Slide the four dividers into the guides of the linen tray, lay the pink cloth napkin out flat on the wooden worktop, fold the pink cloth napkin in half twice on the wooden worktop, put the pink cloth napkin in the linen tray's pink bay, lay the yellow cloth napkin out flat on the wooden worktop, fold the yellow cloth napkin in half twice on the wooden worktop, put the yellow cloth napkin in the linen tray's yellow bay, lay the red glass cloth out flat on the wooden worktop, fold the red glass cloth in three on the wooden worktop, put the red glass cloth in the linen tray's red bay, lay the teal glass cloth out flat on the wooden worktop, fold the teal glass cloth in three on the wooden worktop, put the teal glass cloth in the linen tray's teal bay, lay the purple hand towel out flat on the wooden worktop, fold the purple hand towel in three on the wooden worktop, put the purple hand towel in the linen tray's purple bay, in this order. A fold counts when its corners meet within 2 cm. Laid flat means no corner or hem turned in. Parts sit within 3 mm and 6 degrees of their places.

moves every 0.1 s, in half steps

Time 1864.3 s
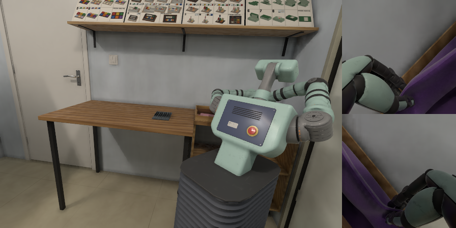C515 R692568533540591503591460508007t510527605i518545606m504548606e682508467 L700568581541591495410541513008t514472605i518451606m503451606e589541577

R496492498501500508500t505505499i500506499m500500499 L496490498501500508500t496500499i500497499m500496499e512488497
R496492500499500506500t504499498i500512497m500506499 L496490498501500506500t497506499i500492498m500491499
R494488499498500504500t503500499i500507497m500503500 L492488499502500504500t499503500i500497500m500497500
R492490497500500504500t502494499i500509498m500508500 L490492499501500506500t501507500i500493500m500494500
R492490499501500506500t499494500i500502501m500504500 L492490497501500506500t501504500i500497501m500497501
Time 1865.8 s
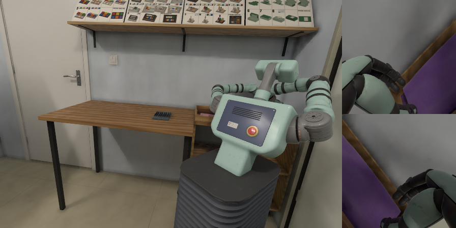C515 R686560534526597502596474508032t513517605i518562605m503562605e682505466 L693560582527596497405527514032t512483604i518438605m503438605e588532576

R492472497500500504500t500499500 L492472497
R492474499 L492472497500500504500
R496484498500500502500 L494482497
hold
hold
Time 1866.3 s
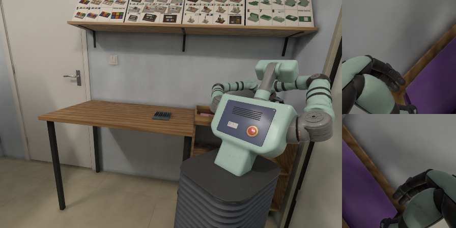C515 R685557535524597502597476508033t513517605i518562605m503563605e681503465 L692557582524597497404524514033t512483604i518438605m503438605e588530575

hold
hold
B497498500
B490492500
R497494494500500500500 B480483499
B470475498
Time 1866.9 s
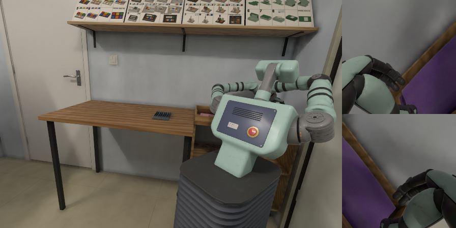C515 R684557530524597501597476508033t513517605i518562605m503563605e680503459 L691558577524597496404524514033t512483604i518438605m503438605e587530569

B462469497
B457465497
R500498498 B454463497
B454462497
B457464497
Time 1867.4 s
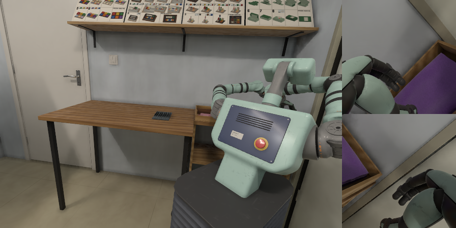C515 R678556498524597501597476507033t513517605i518562605m503563605e673503428 L686556545524597497404525515033t512483604i518438605m503438605e582530540

B462469497
B469475498
B479483499
B490492499
hold
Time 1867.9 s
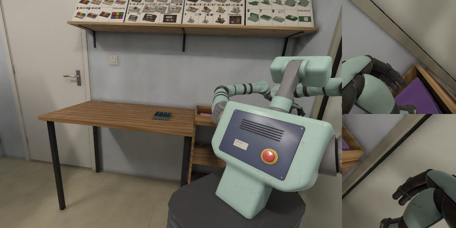C515 R675556478524597502597476506033t513517605i518562605m503563605e670504410 L683556526524597497404524516033t512483604i518438605m503438605e579530522

hold
hold
hold
hold
hold
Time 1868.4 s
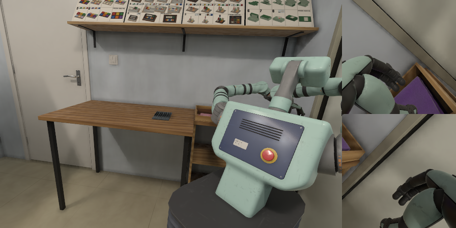C515 R675556479524597501597476506033t513517605i518562605m503563605e669503409 L683556526524597497404525516033t512483604i518438605m503438605e579530522

hold
hold
hold
L500496496500494502500t501501500i500499500m500499500
L502498496498486504500t501503500i500498500m500498500
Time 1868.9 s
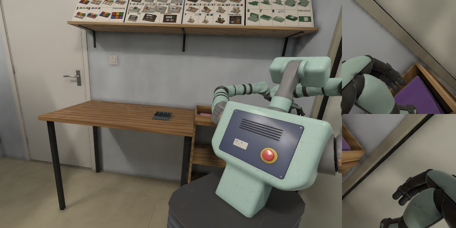C515 R675556479524597501597476506033t513517605i518562605m503563605e669503410 L683557527524597497404524514033t512484604i518438605m503437605e579530522

L502498496497478504500
L502500498495472507500t500503500i500497500m500497500
L502500496495470509500
L503500494495468509500t500502500i500497500m500498500
L503498494495468509500t500502500m500498500
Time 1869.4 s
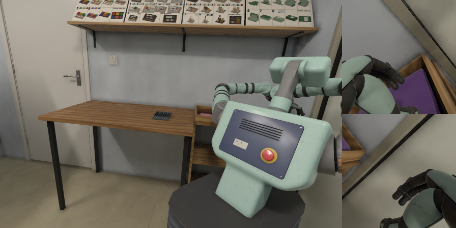C515 R675556479524597501597476506033t513517605i518562605m503563605e669503410 L683558527518598497402518491040t513487604i518434605m503434605e580525520

L504498498497470508500t500503500i500498500m500498500
L504500498495470509500t500503500i500498500m500497500
L503500496495468509500i500498500
L502500496495468509500t500503500i500497500m500497500
L502500496495470509500e526482485
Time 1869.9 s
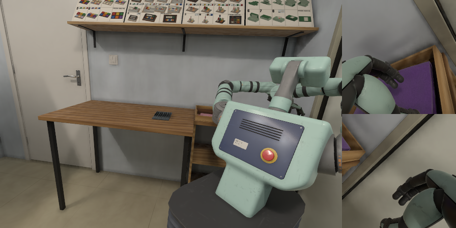C515 R675556479524597501597476506033t513517605i518562605m503563605e669503410 L684559527510599496409508459047t513491604i518431605m503430605e584520518

L502500496497470508500t500503500i500497500m500497500
L502498496497470508500m500498500
L502500496495470509500t500503500i500497500m500497500
L502500496495470509500m500498500
L502502498495468509500t500503500i500497500m500497500
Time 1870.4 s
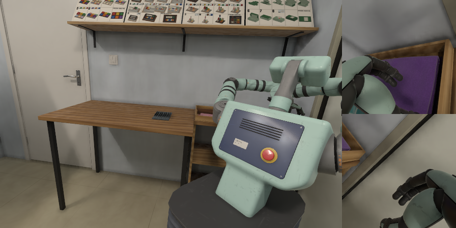C515 R675557479524597501597476506033t513517605i518562605m503563605e669503410 L685560526504600493425498434055t512494604i518427605m503427605e590515514

L503500496497468508500
L503500496497470508500t500503500i500497500m500497500
L503500496495470509500i500498500m500499500
L502500496495470509500t500504500i500497500m500497500
L502500496495470509500t500502500i500499500m500498500
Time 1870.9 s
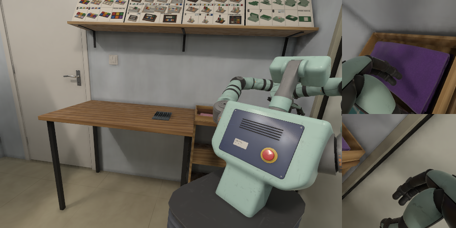C515 R675556479524597501597476506033t513517605i518562605m503563605e669503410 L686561526498599489448489415062t512498604i518423605m503423605e598513508

L502500496495470509500t500503500i500497500m500497500
L502498496497470508500
L502498496499476506500t500503500i499497500m500497500
L502498496498484504500
L498498498498492502500i500499500
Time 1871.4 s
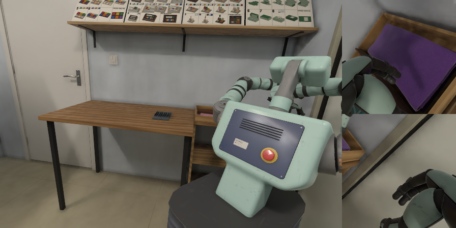C515 R675556479524597501597476506033t513517605i518562605m503563605e669503410 L686561526495599484471483406070t512502604i518419605m503419605e606513503

hold
hold
hold
L505498489502498500500
L510500483504494500500
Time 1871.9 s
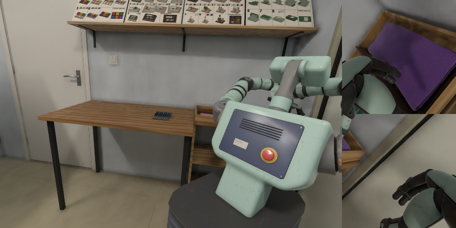C515 R675556479524597501597476506033t513517605i518562605m503563605e669503410 L687562525495599484473483405071t512502604i518419605m503419605e606513503

L513502478506492499500
L519502472508492499500
L520500469508492499500e533502470
L520500467510490499500e532502468
L520500467510490497500e533504470
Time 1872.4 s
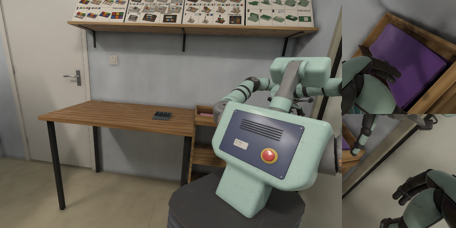C515 R675556479524597501597476506033t513517605i518562605m503563605e669503410 L693563518497600491481491402071t512502604i518419605m503419605e612512496

L518498470508492497500
L513500476506494499500
L510498485504494500500
L503498492
L499496494
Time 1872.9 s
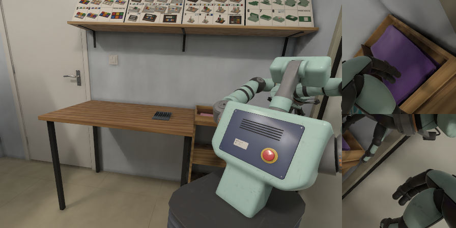C515 R675557479524597501597476506033t513517605i518562605m503563605e669503410 L696564514498600495486495401071t512502604i518419605m503419605e617512491

hold
hold
L498498500500506500500
L498500502496510500500
L500502502492514501500
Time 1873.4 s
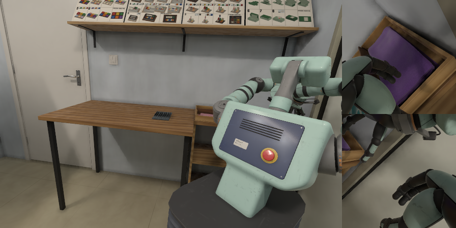C515 R675556479524597501597476506033t513517605i518562605m503563605e669503410 L696564514498600493481493402071t512502604i518419605m503419605e616512492

L500502504490518503500
L501504506490520503500
L501504506490520503500
L500504504488522503500
L500504504488522501500
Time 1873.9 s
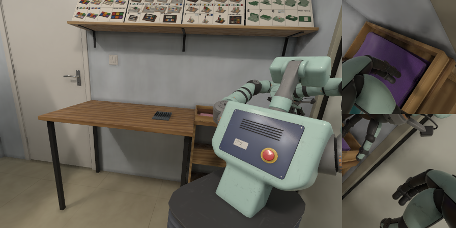C515 R675556479524597501597476506033t513517605i518562605m503563605e669503410 L697566516492598484462482409071t512502604i518419605m503419605e615516496

L500504504490520501500
L500506502492518503500
L500508500494510503500
L500510498
L498512496
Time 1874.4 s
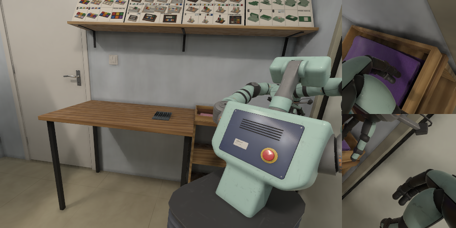C515 R675556479524597501597476506033t513517605i518562605m503563605e669503410 L697569517488597479454476415071t512502604i518419605m503419605e616520498

L497514494
L497512494
L500510496
L500508496
L498506496
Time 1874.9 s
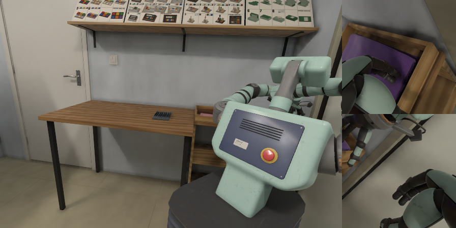C515 R675556479524597501597476506033t513517605i518562605m503563605e669503410 L697573516488597479454476414071t512502604i518419605m503419605e616521499

hold
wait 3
L500498496
hold
L498498498
hold
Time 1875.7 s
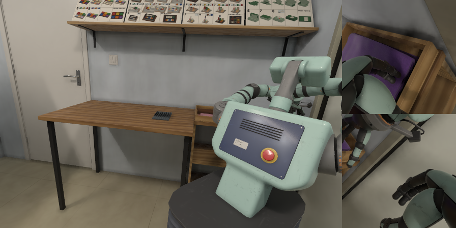C515 R675556479524597501597476506033t513517605i518562605m503563605e669503410 L697574516488597479454476414071t512502604i518419605m503419605e616522499

L498498496
L498498496
hold
L498498498
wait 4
L498498496
hold
L496498498
L494498499
L492498497
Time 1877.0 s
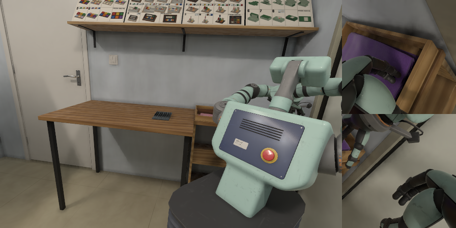C515 R675556479524597501597476506033t513517605i518562605m503563605e669503410 L697574516488597480454476414071t512502604i518419605m503419605e615522499

hold
L494498499
L494498499m501501500
L494498499
L494496499
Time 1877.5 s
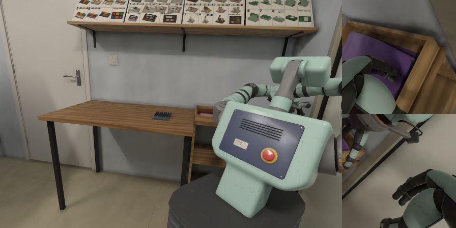C515 R675556479524597501597476506033t513517605i518562605m503563605e669503410 L696574516488597480454477414071t512502604i518419605m504419605e614521500

L494498497i499500500
L494498497m499500500
Li499501500
hold
hold
L498492498
